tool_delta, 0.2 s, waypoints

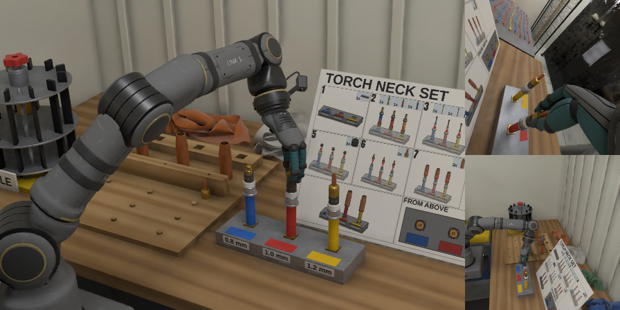R 73 637 1194, 0 100 1, 34 1 -94, 10, tips 13 28 105, 18 50 106, 3 51 105. Base. Camera 792, -2 45 89, 100 5 0

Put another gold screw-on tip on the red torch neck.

R499500500498499531490t504514496i499491497m501497499 B500500500
